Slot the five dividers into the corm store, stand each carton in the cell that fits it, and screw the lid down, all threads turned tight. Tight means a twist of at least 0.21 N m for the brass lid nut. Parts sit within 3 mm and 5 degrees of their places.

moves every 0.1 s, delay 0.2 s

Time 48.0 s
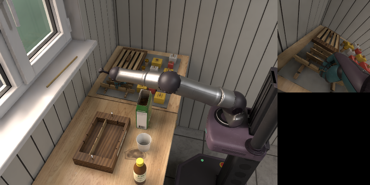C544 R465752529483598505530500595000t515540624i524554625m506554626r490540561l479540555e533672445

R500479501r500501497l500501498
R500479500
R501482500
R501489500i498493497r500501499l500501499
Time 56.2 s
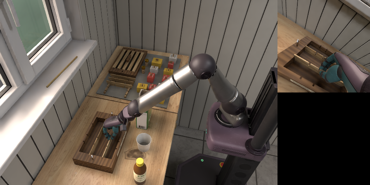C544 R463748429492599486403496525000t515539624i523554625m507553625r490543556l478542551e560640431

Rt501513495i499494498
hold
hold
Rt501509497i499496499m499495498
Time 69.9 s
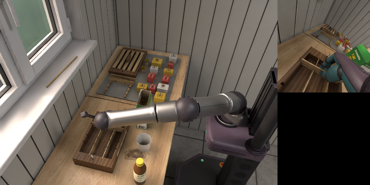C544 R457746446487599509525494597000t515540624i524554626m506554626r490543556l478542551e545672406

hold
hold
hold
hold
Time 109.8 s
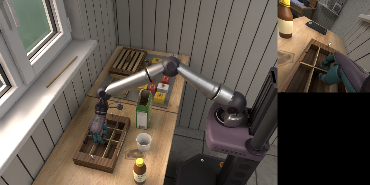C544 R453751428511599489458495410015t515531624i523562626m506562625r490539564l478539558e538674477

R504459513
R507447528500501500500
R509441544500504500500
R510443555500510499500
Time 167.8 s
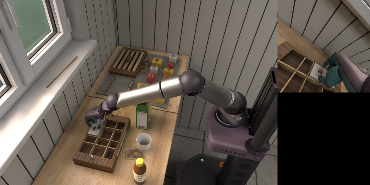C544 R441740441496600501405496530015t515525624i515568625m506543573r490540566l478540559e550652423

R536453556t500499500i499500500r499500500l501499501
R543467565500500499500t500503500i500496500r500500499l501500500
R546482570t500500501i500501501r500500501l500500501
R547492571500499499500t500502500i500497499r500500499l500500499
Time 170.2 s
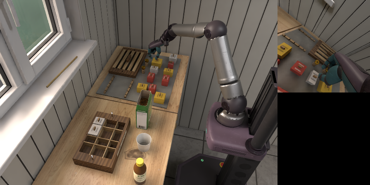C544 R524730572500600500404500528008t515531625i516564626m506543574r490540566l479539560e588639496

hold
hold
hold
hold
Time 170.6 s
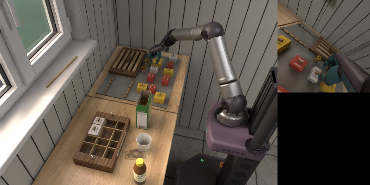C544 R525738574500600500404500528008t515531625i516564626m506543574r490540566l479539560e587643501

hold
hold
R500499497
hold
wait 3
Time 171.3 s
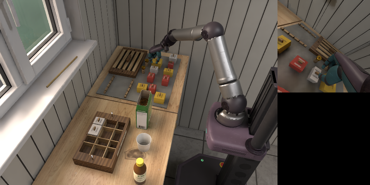C544 R525738574500600500404500528008t515531625i516564626m506543574r490540566l479539560e587643500

R501503498500501500500
R501508497
R501514497500502500500
R500518497
R501518498
R501516498
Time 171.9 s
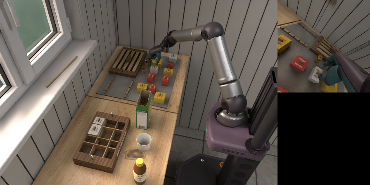C544 R525740573500600500404500529008t515531625i516564626m506543574r490540566l479539560e587643501

R501510498
hold
hold
Rt499505500i500494500
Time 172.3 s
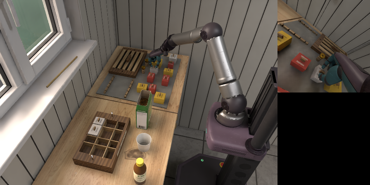C544 R525746573500600500405500530008t515531625i516564626m506543574r490540566l479539560e586645503

hold
Rt500505500i501493500
Rt500505500i501493500
Rt500505500i501494500
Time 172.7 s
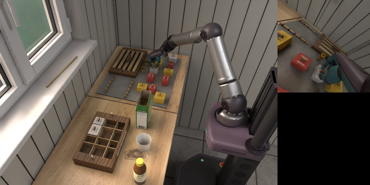C544 R525746572500600500405500530002t515534625i516560626m506543574r490540566l479539560e586645503

Rt500505500i500494499
Rt501504499i501494498l500500499
Rt501508496i502490496m500500498r500500498l500500498
Rt501512495i502487495m500500497r500500497l501500497
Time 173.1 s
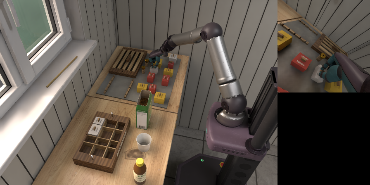C544 R525746572500600500405500530000t515537625i516555627m506543574r490540566l479539560e586645503

Rm500500497r500500497
Rm500500497r500500497l501501497
R501497500t502512496m500500497r500500497
R501495500m500500497r500500497l501500498
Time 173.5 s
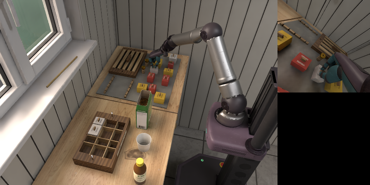C544 R525746572500600500405500530000t514538624i516553626m506543571r490540563l479539557e586645503

R501488500m500500497r500500497l500500498
R500480499
R500469499m500500497r500501497l500500498
R501462498
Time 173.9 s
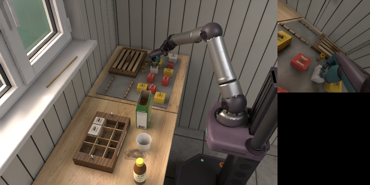C544 R525745573500600500405500530000t515538624i516554626m506543568r490540560l479540555e587645503

R501463499m500500497l500501498
R501470499
R501482499m500501498r499501499
R501491499
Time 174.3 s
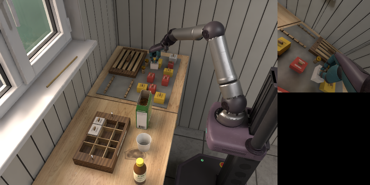C544 R525734573499600500405499530000t515538624i516554626m506543565r490541557l479540552e587641498

Rm500501499r499501499l500501499
hold
hold
R497492494r500502499
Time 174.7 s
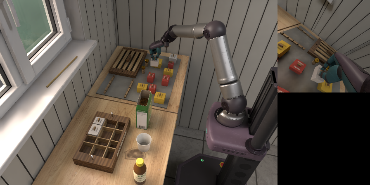C544 R525730573500600500405500530000t515538624i516554626m506545563r490542556l478541551e588639497

R492485486
R483476469
R474474454
R466477440
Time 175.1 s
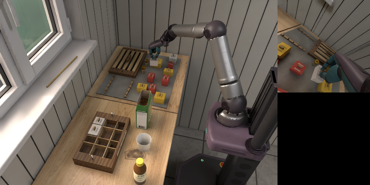C544 R523727570499600500405500530000t515538624i516554626m506545563r490543555l478542551e588639495

R462485431500499500500
R459493427
R457497425
R457499425
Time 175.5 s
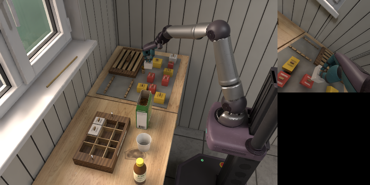C544 R512721551500600500404500529000t515538624i516554626m506545563r490543555l478542551e587632483

R458499424
R457499424500499500500
R456498423
R457497423
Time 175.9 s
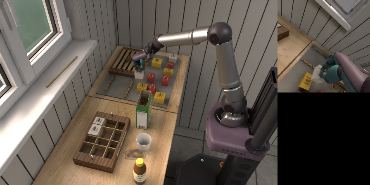C544 R497720526500600500404500529000t515538624i516554626m506545563r490543555l478542551e584628471

R458497423e483501463
R459497424e481504462
R458498425500499500500e478507462
R457499426
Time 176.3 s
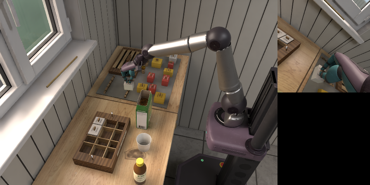C544 R482720501500600500404500528000t515538624i516554626m506545563r490543555l478542551e580628460

R456500425
R457500425500499501500
R458499424
R459499426
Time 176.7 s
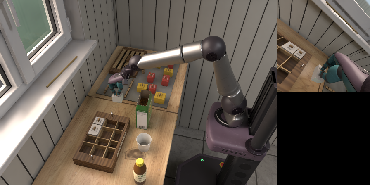C544 R469720479500600500404500527000t515538624i516554626m506545563r490543555l478542551e572630448

R458500426
R458502427
R459505427
R464513434500499501500t503512496i502489496
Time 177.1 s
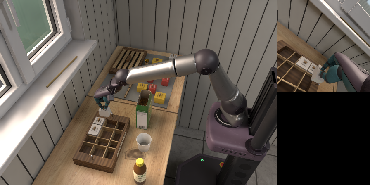C544 R454720454500600500404500527000t515538624i516554626m506545563r490543555l478542551e563637435

R470523443
R481527463
R490526480
R497516494
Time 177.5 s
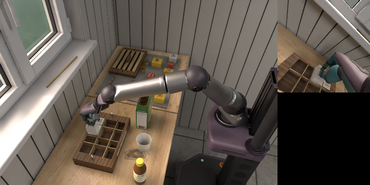C544 R439725429500600501403500526000t515538624i516554626m506545563r490543555l478542551e554648424

hold
hold
hold
hold
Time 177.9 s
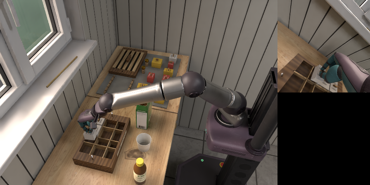C544 R437731426499600500403499526000t515538624i516554626m506545563r490543555l478542551e550653421

hold
hold
R502499503
hold
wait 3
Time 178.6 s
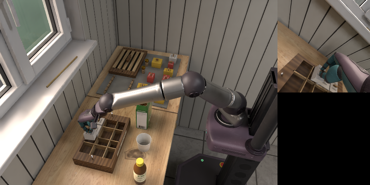C544 R437731426499600500403499526000t515538624i516554626m506545563r490543555l478542551e550653421

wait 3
R502500501500501500500
R501501501500502501500
R501502500501503501500
R501502500501504502500
R501502500501504502500
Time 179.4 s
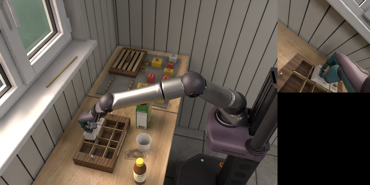C544 R437731427499600500404499527000t515538624i516554626m506545563r490543555l478542551e550653421

R501502500501504503500
R501504500501504502500
R501507499501504502500
R500510500
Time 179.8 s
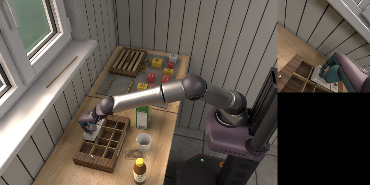C544 R437732426496600502405496532000t515538624i516554626m506545563r490543555l478542551e551654418

R500512500
R501509501
hold
hold
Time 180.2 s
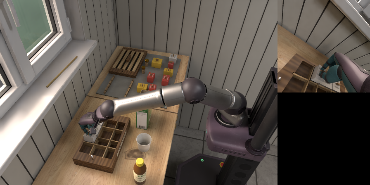C544 R437736426495600503406495534000t515538624i516554626m506545563r490543555l478542551e550656415

hold
hold
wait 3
R501506500
R501513500
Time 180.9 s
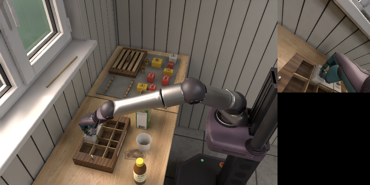C544 R437737426495600502406495534000t515538624i516554626m506545563r490543555l478542551e550656415

R501519500
R501520501t502509497i501492497
R501514501t501503499i501497499
Rt500499500i500501500
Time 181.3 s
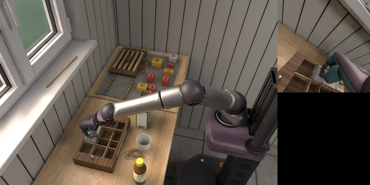C544 R437740426495600502406495534000t515538624i516554626m506545563r490543555l478542551e549658415

Rt500497500i500503500
Rt500495500i499505500
Rt500486500i498515499m500499505r500498504l500499504
Rt500490500i498513499m500499504l500499503
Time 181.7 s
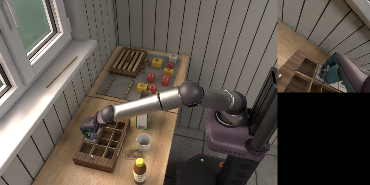C544 R437744426495600502406495534000t515536624i517555626m506545563r490543555l478542551e548659414

Rt500492500i499508500m500499508r500498507l501498506
Rl501499503
Rm500501504r500500502l500500503
Rm500500502r500500502l500500502
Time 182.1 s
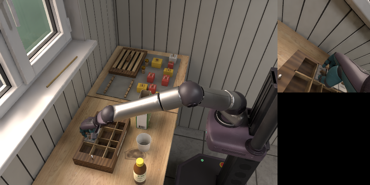C544 R437744426495600502406495534016t515525624i515569625m507543569r490541561l478540556e548659414

Rm500500502r500500502
R501497500t501500500m500500502
R502489501m500500502r500500502l501500501
R503478503t500501501
R509461512t500501500
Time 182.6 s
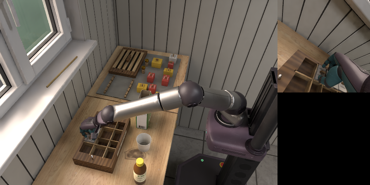C544 R437744426495600502406495534016t515524624i515568626m507543573r490541564l478540558e548659414

R516449524r500499501l500499501
R528446540
R538451552t500501500i500499500e533455527
R546465564e535457532
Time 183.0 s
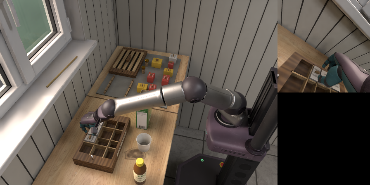C544 R439734429495600503406494534015t515525624i515568626m507543574r490541566l479539559e552653417

R550479571500499499500i500498499e534461537
R551491576i500499500e531467542
R551497577499499499500t499501500i500499500e530472545
R551498576499499499500
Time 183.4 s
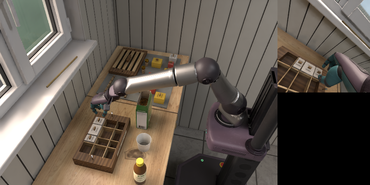C544 R452721448495600502406494534014t516526624i515567626m507543574r490540566l478539560e564638427

R551498575t500501500i500498500
R550498574500499499500i500499500
R549499574
R550499573500499499500
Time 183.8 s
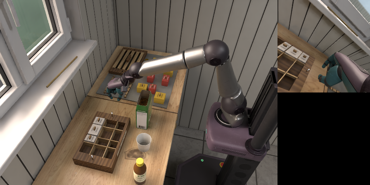C544 R469720473496600501406496533013t515527624i515567626m507543574r490540566l478539560e574629442

R551499573t500501500
R552500573
R553500575500499499500i500499500
R552499576
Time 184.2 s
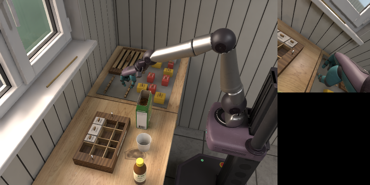C544 R484720494497600501405496532012t515527624i515566626m507543574r490540566l478539560e583626456

R550499575t500501500
R549500575499499500500
R548501576e504507532
R549501577500499499500
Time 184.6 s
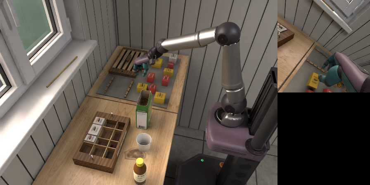C544 R503720522497600501405497531011t515528624i515565626m507543574r490540566l478539560e590625466

R550501577500499499500i500499500
R551501574
R552501573t500501500i500498500
R552500572500499500500i500499500
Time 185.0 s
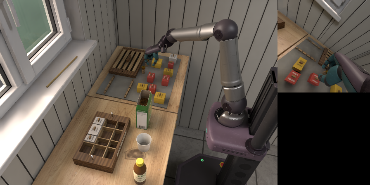C544 R519720548498600501405498530010t515529624i515565626m507543574r490540566l478539560e591628478

R551500572i500498500
R551500573500499499500i500500499
R551500573
R550501572
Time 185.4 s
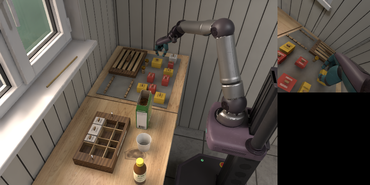C544 R537720572498600500404498529009t516530624i515564626m507543574r490540566l478539560e594634492

R548506568
R539524556500499500500i500500501
R529541541
R516546523
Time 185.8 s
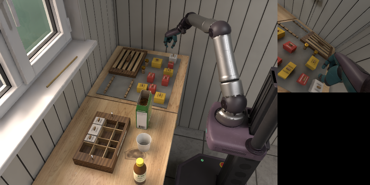C544 R553721597499600500404499529009t515530624i516563625m507543574r490540566l478539560e598647509

R507538510
R502522501
hold
hold
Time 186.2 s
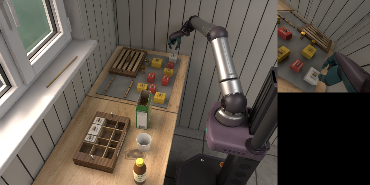C544 R561733608499600499404500528009t515530624i516563626m507543574r490540566l478539560e601659520

hold
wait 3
R500499497
hold
hold
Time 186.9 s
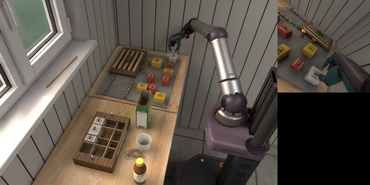C544 R561737608499600500404500528009t515530624i516563626m507543574r490540566l478539560e601660520

hold
hold
R503504497500501499500
R505509496
R505516495500502500500
